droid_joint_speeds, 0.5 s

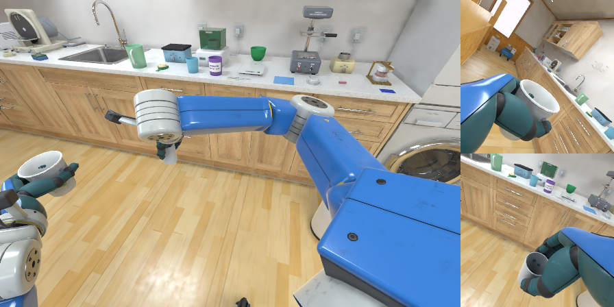R joints 72 49 -55 121 48 -109 126, 560 -89 994, 27 26 -93, 69 -72 0, 34, tips 16 20 124, 20 69 125, 4 69 125. L joints 11 13 -10 139 -5 -65 102, 564 134 1033, 74 -66 -16, -67 -75 0, 24, tips 15 -28 124, 21 -70 124, 4 -64 125. Torso joints 530. Base. Head -30 41. Camera 126 -42 1329, 65 -37 -66, -49 -87 0

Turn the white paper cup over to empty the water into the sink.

[0.00, 0.00, 0.00, 0.01, 0.00, -0.01, 0.01, 0.80, 0.000, 0.000, 0.000, 0.000, 0.000, 0.000, 0.000, 0.000, 0.000, 0.00, 0.00, 0.00, 0.01, 0.00, 0.00, 0.00, 0.90, 0.000, 0.000, 0.000, 0.000, 0.000, 0.000, 0.000, 0.000, 0.000, 0.000, 0.246, -0.072, 0.126, 0.00, 0.00]
